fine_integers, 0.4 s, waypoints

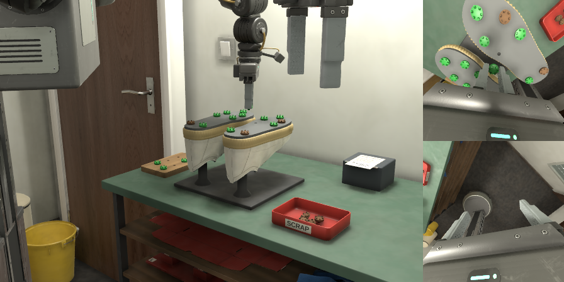R 437 -409 440, 0 0 -100, 0 -100 0, 110. L 528 365 252, -1 0 -100, -30 -95 0, 21. Camera 245 -949 508, 13 96 -26, 99 -13 -2
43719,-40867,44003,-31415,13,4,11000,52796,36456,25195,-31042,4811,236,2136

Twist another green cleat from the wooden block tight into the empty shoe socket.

43703,-40831,44029,-31411,13,7,11000,54637,34930,25022,-31103,4821,71,0
